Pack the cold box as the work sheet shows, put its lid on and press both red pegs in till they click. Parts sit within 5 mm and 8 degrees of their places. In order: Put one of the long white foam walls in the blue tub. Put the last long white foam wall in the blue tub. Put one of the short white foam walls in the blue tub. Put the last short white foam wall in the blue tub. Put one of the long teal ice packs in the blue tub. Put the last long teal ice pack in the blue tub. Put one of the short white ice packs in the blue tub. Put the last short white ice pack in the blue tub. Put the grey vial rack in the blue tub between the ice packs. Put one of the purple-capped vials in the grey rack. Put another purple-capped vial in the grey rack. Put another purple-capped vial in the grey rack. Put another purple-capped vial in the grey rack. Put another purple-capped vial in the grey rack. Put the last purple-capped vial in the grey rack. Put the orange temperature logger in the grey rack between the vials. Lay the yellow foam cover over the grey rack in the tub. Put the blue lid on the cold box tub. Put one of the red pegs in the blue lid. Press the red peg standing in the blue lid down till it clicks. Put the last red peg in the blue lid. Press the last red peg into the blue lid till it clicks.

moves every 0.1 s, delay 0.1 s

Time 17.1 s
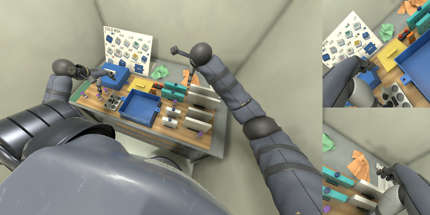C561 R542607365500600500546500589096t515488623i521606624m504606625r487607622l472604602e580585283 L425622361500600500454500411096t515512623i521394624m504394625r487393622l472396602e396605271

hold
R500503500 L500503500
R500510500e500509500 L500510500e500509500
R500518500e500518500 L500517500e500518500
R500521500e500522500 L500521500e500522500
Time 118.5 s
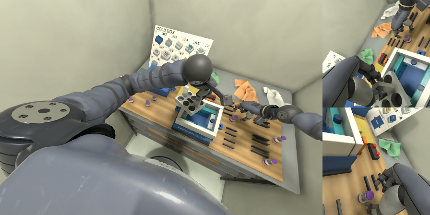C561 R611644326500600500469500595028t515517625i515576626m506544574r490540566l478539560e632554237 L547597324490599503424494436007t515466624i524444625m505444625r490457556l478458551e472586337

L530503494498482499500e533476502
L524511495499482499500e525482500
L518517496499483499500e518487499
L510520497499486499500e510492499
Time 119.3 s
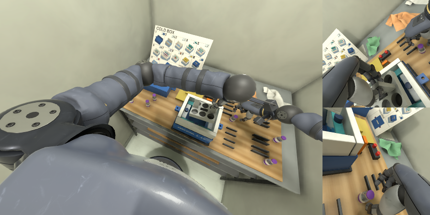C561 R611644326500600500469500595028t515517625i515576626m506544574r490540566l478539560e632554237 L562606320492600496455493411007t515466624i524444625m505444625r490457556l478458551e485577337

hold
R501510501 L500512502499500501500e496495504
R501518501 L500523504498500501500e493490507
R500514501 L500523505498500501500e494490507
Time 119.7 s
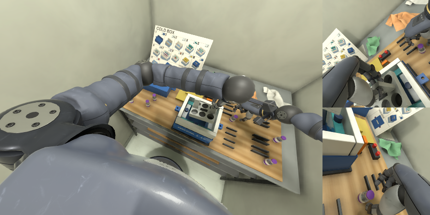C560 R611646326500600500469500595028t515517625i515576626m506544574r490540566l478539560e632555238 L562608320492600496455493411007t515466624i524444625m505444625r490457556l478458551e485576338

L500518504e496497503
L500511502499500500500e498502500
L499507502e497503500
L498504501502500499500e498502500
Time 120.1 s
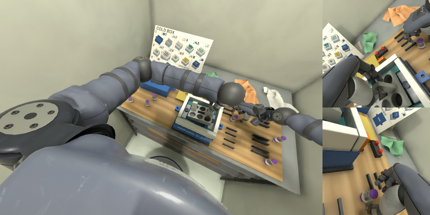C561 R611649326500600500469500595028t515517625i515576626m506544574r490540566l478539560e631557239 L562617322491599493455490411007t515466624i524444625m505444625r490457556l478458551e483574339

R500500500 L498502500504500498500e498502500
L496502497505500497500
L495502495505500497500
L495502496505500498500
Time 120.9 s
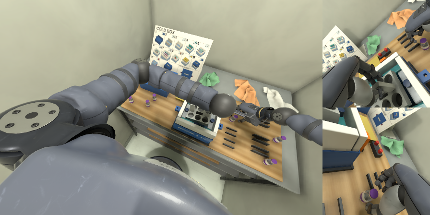C561 R611649326500600500469500595028t515517625i515576626m506544574r490540566l478539560e632557239 L560620321495600505455502410007t515466624i524445625m505444625r490457556l478458551e483576338

L506508497504500507500
L506508497503500507500
L505507497503500506500
hold
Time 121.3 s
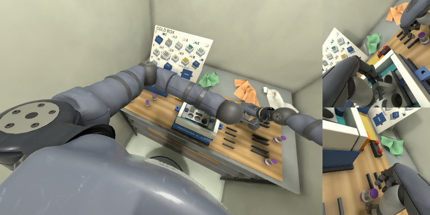C561 R611649326500600500469500595028t515517625i515576626m506544574r490540566l478539560e631557239 L561624320486599510455502411007t515466624i524445625m506444625r490457556l478458551e488576336

L500501499501500501500
hold
hold
L502507499e502500499
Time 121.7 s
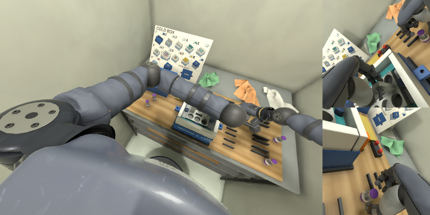C561 R611649326500600500469500595028t515517625i515576626m506544574r490540566l478539560e631557239 L562625319483598512455503411007t515466624i524445625m506444625r490457556l478458551e491576335

L503516499501499501500
L502520499
L501521500501500501500
L501522500
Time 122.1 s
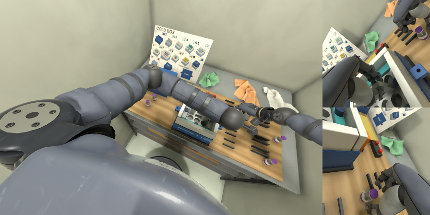C561 R611649326500600500469500595028t515517625i515576626m506544574r490540566l478539560e631557239 L563630319481597512456503410007t515466624i524445625m506444625r490457556l478458551e492578333

L500522499
L500517499
L500512500
L500505500
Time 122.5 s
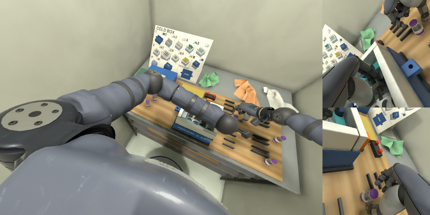C561 R611649326500600500469500595028t515517625i515576626m506544574r490540566l478539560e631557239 L563640319481597513456503410007t515466624i524445625m506444625r490457556l478458551e491583331

hold
hold
hold
R500502500t500505500i500494500 Lt501489497i498506498m500506497
R500503501 Lt501500500i500501500m500501500
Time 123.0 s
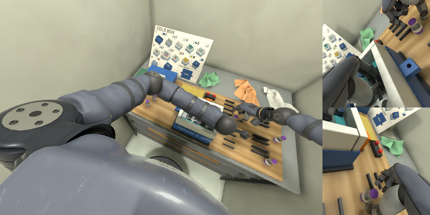C561 R611649326500600500469500595028t515517625i515576626m506544574r490540566l478539560e632557239 L563641319481597513456503410007t515466624i524445625m506444625r490457556l478458551e491583331

Rt500505500i500493500 Lt500502500i500499500m500499500
Rt500505500i500493500 Lt500503500i500497500m500497500
Rt500505500i500493500 Lt500503500i500496500m500496500
Rt500505500i501493500 Lt500507500i500489500m500490500r500501502l500501501
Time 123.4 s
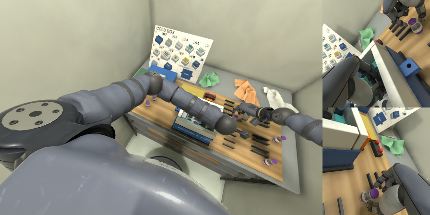C561 R611650326500600500469500595018t515523625i515569626m506544574r490540566l478539560e631558239 L563641319481597513456503410011t515469624i524443625m506442625r490457556l478458551e491583331

Rt500505500i501493500 Li500489500m500490500r500504504l501502504
R500500500t500505500i501493500 L500499501r500501505l500501503
Rt500503500i500497500 Li500497500r500501503l501502505
Rt500506498i500493497l501500499 Lr500499504l500500503
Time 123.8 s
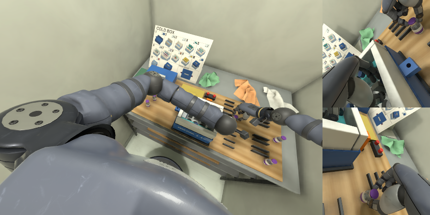C561 R611650326500600500469500595010t515528625i516562626m506544574r490540566l478539560e631558239 L563641319481597513455503411029t515475624i524431625m506432625r490459559l478459554e491583331

Rt501511496i502488495m500500497r500500497l501501497 Lr500500504l500500503
Rt501515495i502484494 Ll500500502
R500497501i502486495m500500497r500500497l501500497 L500498500r500500502
R500486500m500500497r500500497l501500498 L499486500r500500502e501491504
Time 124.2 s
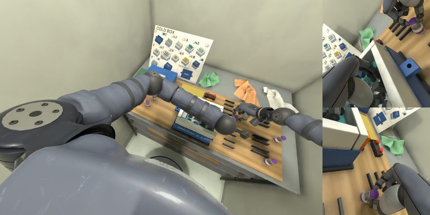C561 R611650326500600500469500595008t515529624i516560625m506544571r490540563l479540557e631558239 L563641319481597513456503410030t515476624i524431625m506431625r490459564l478460558e491583331

R500472500501500500500m500500497l500500498 L497473501r500501501l500501501e499485509
R499459500t502515496m500500497r500500497l500500498e505477489 L490467510499502499500r500501501e487483516
R495452500501500501500e505474488 L482469520498504498500l501500501e473483522
R488451502502501501500m500500497r500501497l500501498 L474477531498506497500e459484525
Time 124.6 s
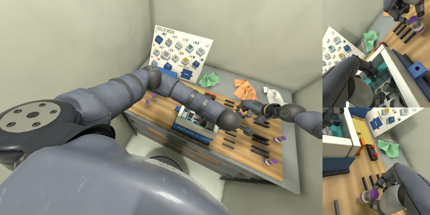C561 R611639326500600501469499595008t515529624i516560625m506544569r490540561l479539555e632551236 L561631321482598513454503411030t515476624i524431625m506431625r490460566l478461559e489578335

R479455503 L470486538497506497500e449486524
R470463503501500501500 L466492542497506497500e443487520
R461472503501500501500m500500497r500501498l500501498 L465495542497507497500e439488515
R455483502501501501500 L465495542497507497500e440488509
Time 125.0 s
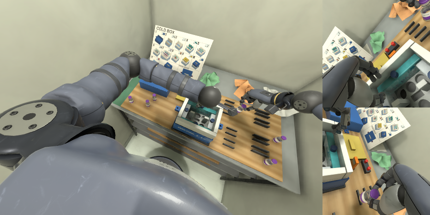C561 R603620327498600504470496595009t515529624i516560625m506544566r490541558l479540553e634541233 L549624336487599510447502415030t515476624i524431625m506431625r490460566l479460559e468571345

R451490503502501501500 L466494542497506497500e443487504
R450494504m500501499r499501499l500501499 L467494541497506497500e446487500
R450495505501500501500 L467494540497506497500e450486497
R450496505501501501500 L467493540497506497500e453486494
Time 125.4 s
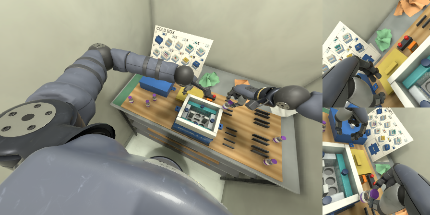C561 R582614329498600506470494595009t515529624i516560625m506545563r490542556l478542551e632539241 L535622355493600507438501421030t515476624i524431625m506431625r490460566l479460559e443566347

R449498505502501501500 L467493540497506497500e457488491
R449501505 L466494540497506497500e462488490
R451506504502500501500 L465495538497506497500e469489490
R462512503 L471496533498505498500e478492492
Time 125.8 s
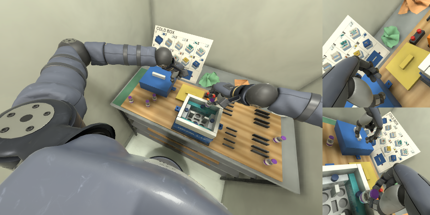C561 R560613332497600508471492595009t515529624i516560625m507545563r490542556l478542551e626543254 L520619373497600502431500427030t515476624i524431625m506431625r490460566l479460559e425560344

R476515501501501501500 L480497525499504498500e487494495
R490511500 L490499513499502499500
hold
hold
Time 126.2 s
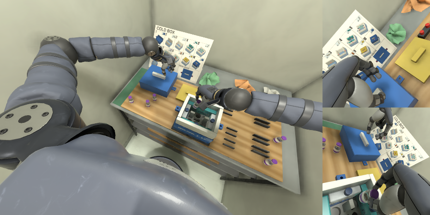C561 R548618332496599509472490596009t515529624i516560625m507545563r490542556l478542551e622549261 L511618383500600500427500432030t515476624i524431625m506431625r490460566l479460559e418557341

R500500499
R499501500
R500510501500500498500
R501520501500500497500
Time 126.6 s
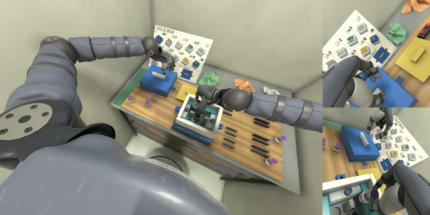C561 R548619333496599510472490596009t515529624i516560625m507545563r490542556l478542551e622550262 L511617383500600500427500432030t515476624i524431625m506431625r490460566l479460559e417557341

R501529501
R500533500
R500531499
R500526499
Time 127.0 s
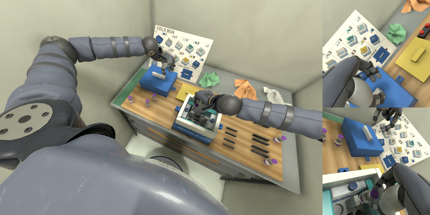C561 R548630333498600509472491596009t515529624i516560625m507545563r490542556l478542551e620558263 L511617383500600500427500432030t515476624i524431625m506431625r490460566l479460559e417557341

R500518500
R500511500
R500506499
R501504498
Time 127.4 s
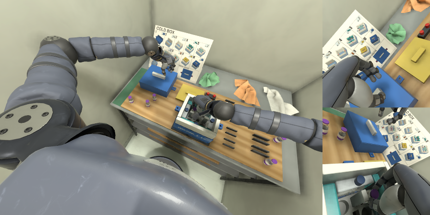C561 R548639333498600509472491596009t515529624i516560625m507545563r490542556l478542551e619564262 L511617383500600500427500432030t515476624i524431625m506431625r490460566l479460559e417557341

R501504498
R501504499
R500505500
R500506501
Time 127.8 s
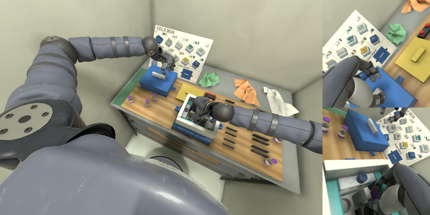C561 R549641332498600510472490596009t515529624i516560625m507545563r490542556l478542551e619566262 L511617383500600500427500432030t515476624i524431625m506431625r490460566l479460559e417557341

R499507501
R498506501
R498504500
hold
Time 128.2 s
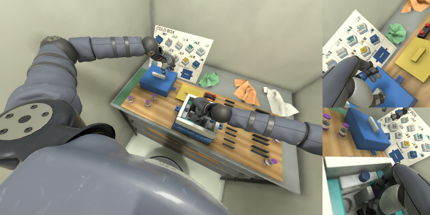C561 R548644333498600510472490595009t515529624i516560625m507545563r490542556l478542551e618568262 L511617383500600500427500432030t515476624i524431625m506431625r490460566l479460559e417557341

R500500500
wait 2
Lt500504501i499494501m500503498
Lt500515502i497482502m499516486
Lt500526501i495474501m499524469
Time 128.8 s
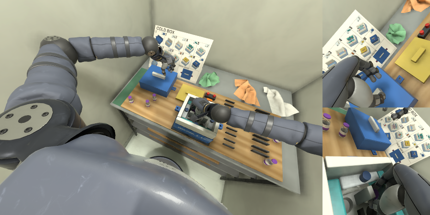C561 R548644333498600510472490596009t515529624i516560625m507545563r490542556l478542551e618568262 L511617383500600500427500432031t515476624i524430626m506432625r490460566l479460559e417557341

Lt501530499i494474498m500521460
Lt500522497i494481496m501507469
Lm501500482
Lt500505499m500500492
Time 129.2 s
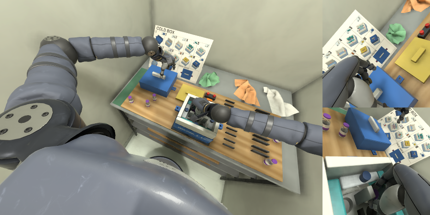C561 R548644333498600510472490596009t515529624i516560625m507545563r490542556l478542551e618568262 L511617383500600500427500432065t515507624i517398625m506457583r490460566l479460559e417557341

Lm500501496
Lm500501498
Le499503499
Le500515497
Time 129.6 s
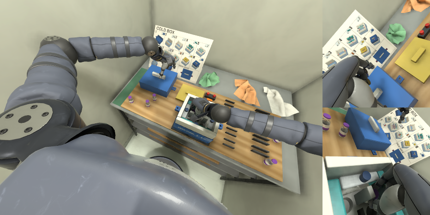C561 R548644333498600510472490596009t515529624i516560625m507545563r490542556l478542551e618568262 L511617383500600500427500432072t515512623i515394624m506457575r490460566l479460559e417557341

Le500524495
Le501526494
Le502526494
L500500500e503527493
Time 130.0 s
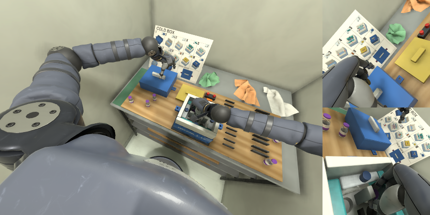C561 R548644333498600510472490596009t515529624i516560625m507545563r490542556l478542551e618569262 L511618383500600500427500432072t515512623i515394624m506457575r490460566l479460559e417569339

Le505528492
Le507528491
Le509529490
Le511530490
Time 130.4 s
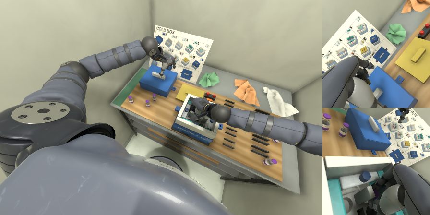C561 R548644333498600510472490596009t515529624i516560625m507545563r490542556l478542551e618569262 L511618383500600500427500432072t515512623i515394624m506457575r490460566l479460559e420581335

Le514530489
Le517530488
Le519530487
Le522529486
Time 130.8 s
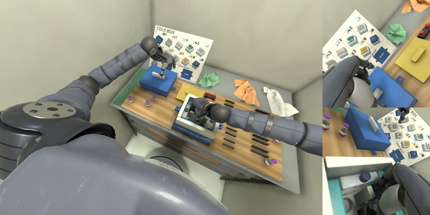C561 R548644333498600510472490596009t515529624i516560625m507545563r490542556l478542551e618569262 L511618383500600500427500432072t515512623i515394624m506457575r490460566l479460559e425591331

Le525528485
Le528526485
Le531525484
Le533522484
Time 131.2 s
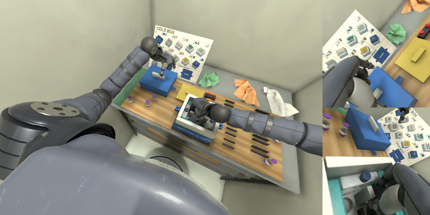C561 R548644333498600510472490596009t515529624i516560625m507545563r490542556l478542551e618569262 L511618383501600500427500432072t515512623i515394624m506457575r490460566l479460559e436604324

Le535519484
Le533514486
hold
L500500500
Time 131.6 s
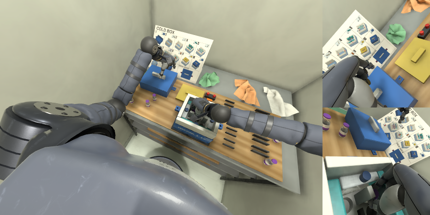C561 R548644333498600510472490596009t515529624i516560625m507545563r490542556l478542551e618568262 L511618383501600500427500432072t515512623i515394624m506457575r490460566l479460559e450612317

hold
hold
hold
R500499500t501509498i501492498r500501500 L500491500500505500500t500494502i500506502
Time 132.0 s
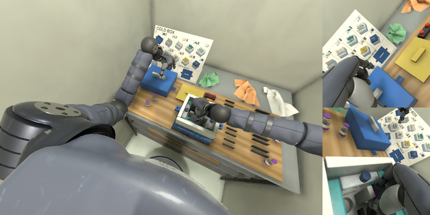C561 R548644333498600510472490596009t515529624i516560625m507545563r490542556l478542551e618569262 L511618383500600500427500432072t515512623i515394624m506457575r490460566l479460559e451612317

R499498500t500502500i500499500r500501500 L500482500500511500500t500488502i500511502
Rt500499500i500501500r500499500 L500476500500515500500t500489501i500512501e503488515
Rt500497500i500502500r500499500 L500474500500517500500t500489500i500511500
Rt501496500i500503500 L498475498500518500500t500491499i500510499
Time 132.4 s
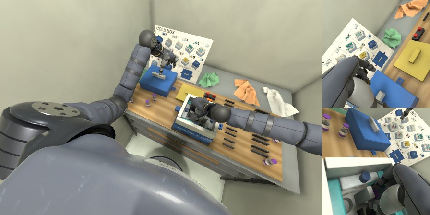C561 R548644333498600510472490596011t515528624i515561626m507545563r490542556l478542551e618568262 L511611384500600500418500443056t515502625i515406626m506457575r490460566l479460559e451609321

R500497499i500503500 L495478496500518500500t500490500i500511500
R500485498t500497500e504486501 L493484494500518500500t500488500i500512500
R501471497t500499500i500502500 L491490492500518500500t500489500i500505500e487490509
R506462495500501499500i500503500m500500502r500500502l500499501 L488497489499519500500t500497500i500505500e475490507
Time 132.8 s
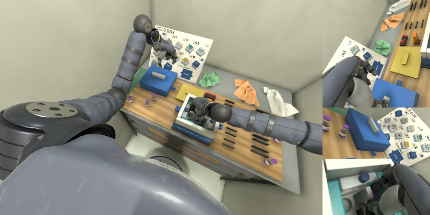C561 R548639333498600510472490595017t515524624i516565626m506545563r490542556l478542551e619563262 L508601382500600501404500471034t515488625i515421625m506457575r490460566l479460559e448602328

R513460495499503499500t500502500m500498504r500501504l500499503 L485502486499519500500t500498500e469491504
R528470495499505500500m500498508r500499505l501498506 L483507484500518499500t500502500i500501500e469494498
R544484496498506500500m500499504r500499503l501499503 L482512483500518499500t500495499i500505499m500500498r500500499l500500499e468496495
R553492496498507500500m500500502r500497504l501498504 L481514481499518500500t500498500i500501500m500500499r500500501l500501500e473498493
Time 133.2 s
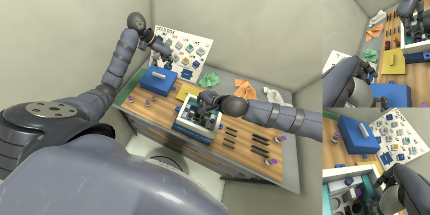C561 R555626331500600509476491597016t515525624i516567626m507544567r490542560l478541554e624554258 L503602376500600501400500495030t515485625i515423625m506457575r490460566l479460559e439599329

R555494496498508500500m500500502r500498503 L480514481499518500500t500495500i500505500r499500500e474497493
R554494496498508500500r500499503l501499503 L480514482500518500500t499500500i500498500m500500501r500500501e473495493
R553494496498507500500l500500502 L479515481500519500500i500498500e472492494
R552494497498507500500m500500502r500501501 L480514481499519500500t500501500e474490495
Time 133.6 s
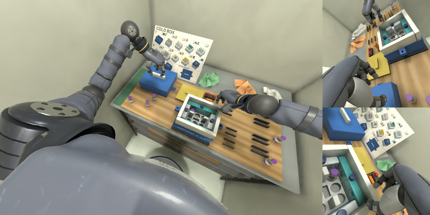C561 R578623329500600506488494599015t515525624i516568626m507543571r490539564l479539558e630548244 L494609368500600501403500523025t515481624i515427625m506457574r490460566l479461560e425598326

R552495496498508500500m500500502r500501501 L481513482499518500500
R552495496498508500500m500500502r500501501l500500501 L482514483499518500500e484496494
R552496496498508500500m500500502 L483515485500518500500e482491496
R553495497498507500500r500500501 L485518487500518501500e487492497
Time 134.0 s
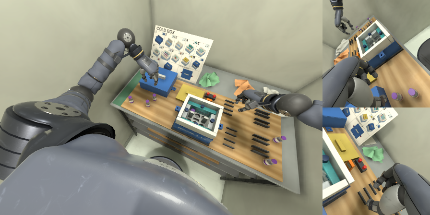C561 R601620327500600503499497600015t515525624i516568626m507543573r490540565l478539559e634543233 L485615360500600500413500549027t515482624i515424625m506457574r490460566l479461560e416595323

R551495497498507500500 L487521490500518500500e492493499
R542496498498506501500 L491524492499519500500e495494502
R532497499499505500500 L494525494499518500500e501498503
R517498500 L497526497500518500500e507501504
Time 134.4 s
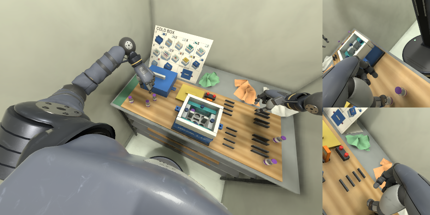C560 R623618325499600501509499600015t515525624i516568626m507543574r490540566l478539560e635541228 L480624356500600500431500572027t515482624i515424625m506457574r490460566l479461560e411592323

R505500500 L499528499500518500500e508499507
L499529499500518500500e511500508
L499528500500518500500
L500524499500515500500e511502505
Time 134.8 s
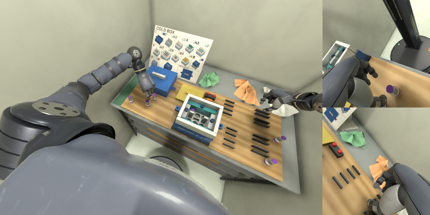C561 R627618325500600501512500599015t515525624i516568626m507543574r490540566l478539560e635541227 L479636355500600500453501588027t515482624i515424625m506457574r490460566l479461560e415592325

L500518499501511500500e506497506
L500509500501506501500e502496504
L500502500
hold
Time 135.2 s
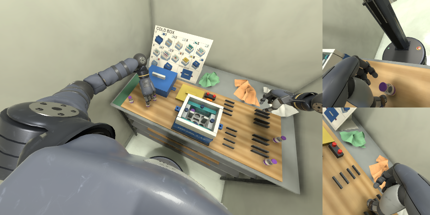C561 R627618325500600500512500599015t515525624i516568626m507543574r490540566l478539560e635541227 L479645355500600500469500595027t515482624i515424625m506457574r490460566l479461560e418592327

hold
L500508500t500495500i500504500
L501515500
L501514499t500495500i500504500
